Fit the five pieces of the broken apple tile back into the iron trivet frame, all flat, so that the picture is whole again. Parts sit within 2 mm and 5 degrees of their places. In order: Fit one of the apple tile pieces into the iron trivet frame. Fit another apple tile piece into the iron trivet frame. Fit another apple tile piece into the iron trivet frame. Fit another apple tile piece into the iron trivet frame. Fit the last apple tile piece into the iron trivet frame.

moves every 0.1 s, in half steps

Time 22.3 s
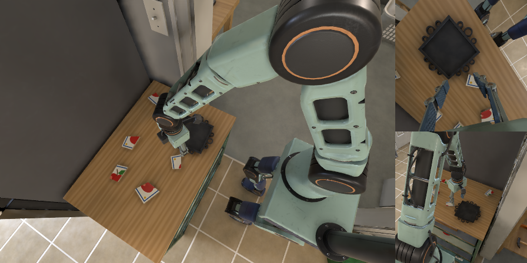C568 R473677307493600503555507417072e531537292

R483510442494566500500
R485516447495564497500
R488524454495552494500
R492530464495538491500
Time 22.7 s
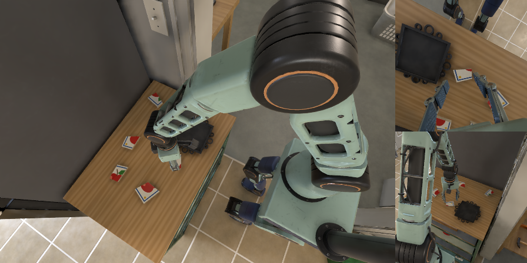C568 R470681297497600502515502401072e525539284

R495526480497520494500
R499520493
R500508500500500500500
hold
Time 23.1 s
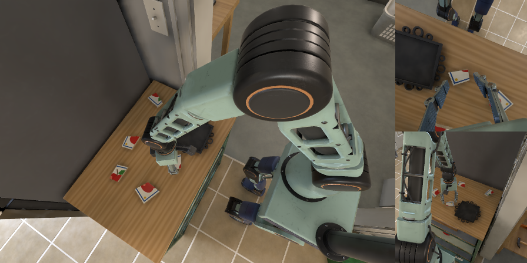C568 R470684295499600501509501400072e521542283

hold
R499508501
R500514503
R500516503
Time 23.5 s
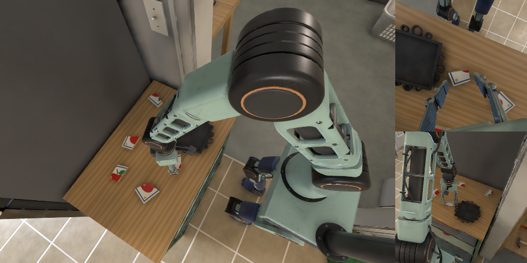C568 R470686296499600501510501400072e520543283

R499514501
R499512501
R500508500
hold
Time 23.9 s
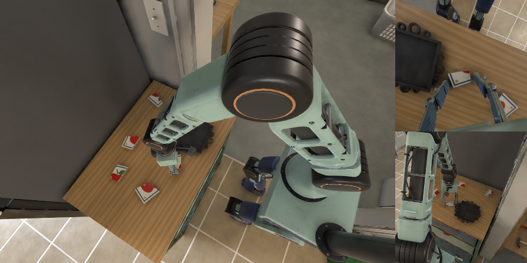C568 R469688296499600501510501400072e518544284

hold
hold
R500500500500502500478
hold
hold
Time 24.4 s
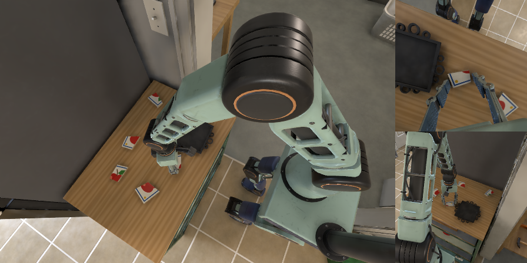C568 R469688296499600501509501400061e518544283

hold
hold
hold
R501498501
R501488501
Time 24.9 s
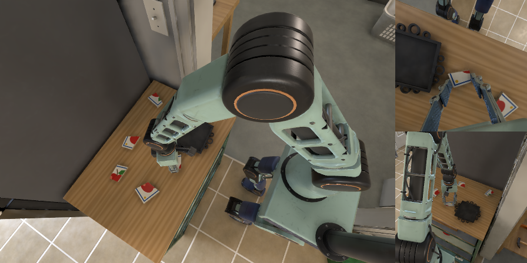C568 R470688296499600501509501400055e518544283

R501474504501496501500
R506454519503478506500
R512442537504456510500
R518452553505438509500
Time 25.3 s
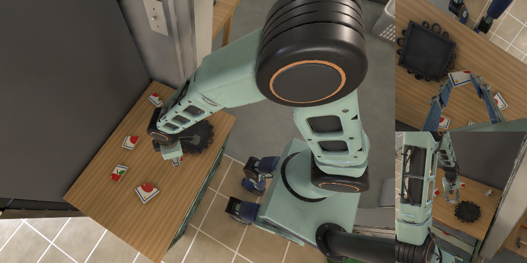C568 R471678301493600503531505405055e526538285

R517472560505428503500
R516490566506422497500
R519502563503426495500
R517516552500438492500
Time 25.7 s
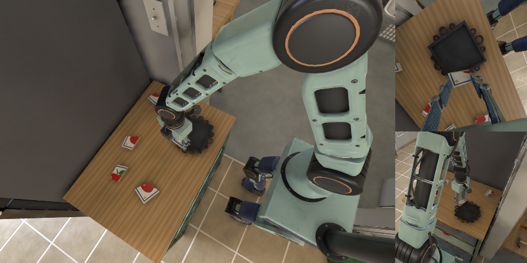C568 R475676314494600502577506436055e533537296

R513524539498454489500
R504524523499474490500
R502520509
hold
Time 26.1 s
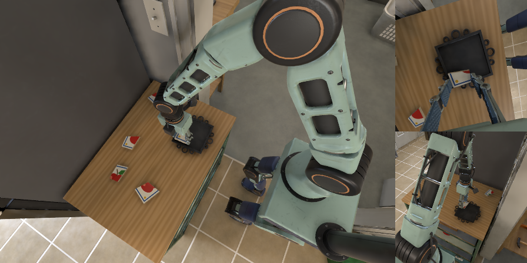C568 R477681318499600500586501449055e529541302

R500502500
hold
hold
hold
R499502501499498501500
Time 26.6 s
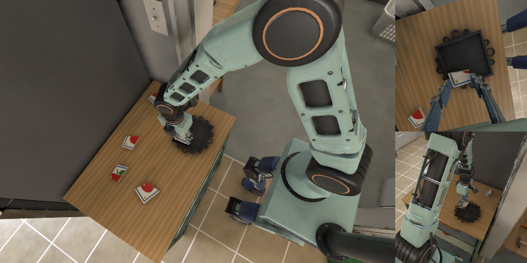C568 R476681318499600500586501449055e529541302

R497506503
R497508503
R497506500
R499506499
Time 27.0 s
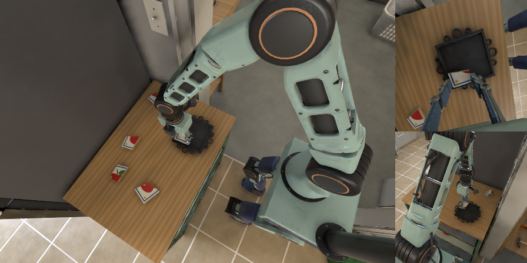C568 R476683318499600500587501450055e528542303

R500506500
R499508501
R497508500
R496506498
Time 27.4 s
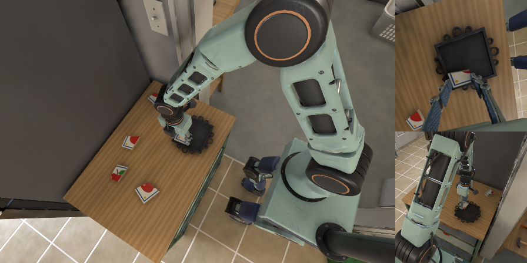C568 R475685318499600500587501450055e527543304

R496502498
R497500500
R497502500
hold
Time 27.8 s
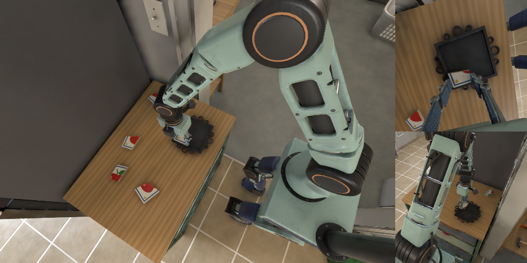C568 R475685318499600500586501450055e527543304

R499502501
hold
hold
R499502501500500500523
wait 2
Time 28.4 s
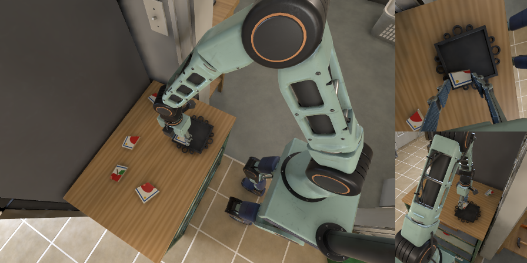C568 R475685318499600500586501450068e526544304

hold
hold
hold
R499494499500500503500
R495482497501502504500
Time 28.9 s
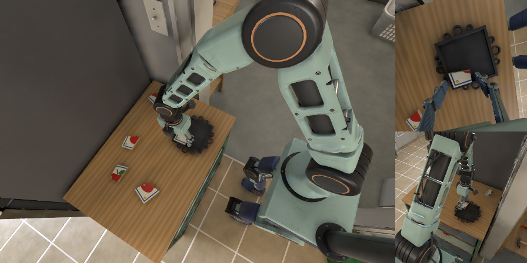C568 R475685318498600500586501450079e527543304

R478472487505512514500
R452470473508526530500
R431474462508540539500
R416482457501550540500
